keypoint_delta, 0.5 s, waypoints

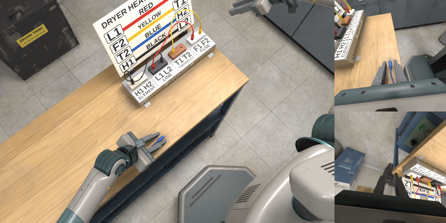R 259 873 738, -57 76 31, -48 -1 -87, 27. L -30 989 248, 53 71 47, 66 0 -75, 27. Base. Camera 1008, 0 94 34, 100 0 0

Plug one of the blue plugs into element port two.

R500500500500500500500501501 L501500500482499520517500480 B500500500
